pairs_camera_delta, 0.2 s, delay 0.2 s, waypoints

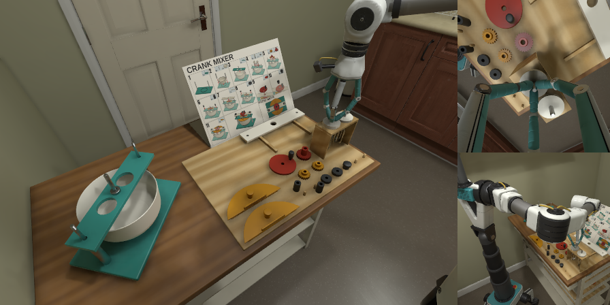R 328 -109 756, 5 72 70, 53 -61 59, 4, tips 0 -7 199, 7 5 200, -7 4 199. Base. Camera 616, -5 -72 -70

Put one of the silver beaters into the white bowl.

position x=-5 y=-72 z=-70 rotation rx=+0.2 ry=-0.5 rz=-0.1 grip=-1 thumb thumb_x=+0 thumb_y=+12 thumb_z=-5 index index_x=-16 index_y=-10 index_z=-7 middle middle_x=+15 middle_y=-9 middle_z=-7 | base forward=+0 left=+0 turn_left=+0.0
